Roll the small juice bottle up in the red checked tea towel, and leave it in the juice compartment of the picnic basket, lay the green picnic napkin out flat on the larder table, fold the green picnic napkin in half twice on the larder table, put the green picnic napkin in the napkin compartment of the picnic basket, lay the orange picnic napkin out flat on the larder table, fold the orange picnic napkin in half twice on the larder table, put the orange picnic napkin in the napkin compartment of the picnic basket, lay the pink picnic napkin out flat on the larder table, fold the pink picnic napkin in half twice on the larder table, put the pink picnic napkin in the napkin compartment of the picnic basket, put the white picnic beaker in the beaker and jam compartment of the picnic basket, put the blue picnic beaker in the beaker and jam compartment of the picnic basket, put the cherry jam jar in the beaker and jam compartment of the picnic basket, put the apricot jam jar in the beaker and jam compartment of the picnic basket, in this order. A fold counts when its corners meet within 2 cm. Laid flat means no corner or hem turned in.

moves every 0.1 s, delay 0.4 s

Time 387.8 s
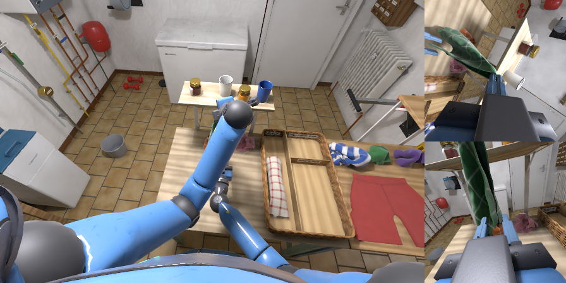C553 R512677369508504600600500492032e551652247 L509625381487567573477426564002e479638292 E506554

hold
hold
hold
R500500499 L500500500
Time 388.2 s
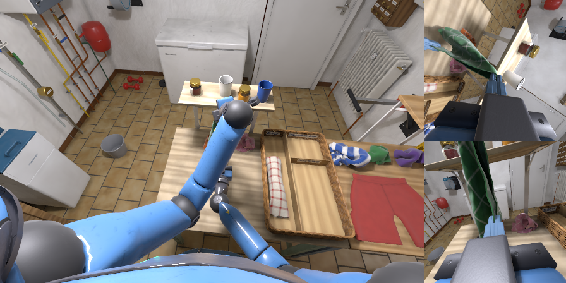C553 R512677369508504600600500492002e551652247 L509625381487567573477426564002e479638292 E506554

L499500500500499499500
R500499499498498498500 L496501500499498497500
R500499498497496497500 L491502501498498495500
R501499496496494495500 L485504501497497492500
R502498496494493494500 L481505501496495489500
R502498496493492493500 L479505501496495487500
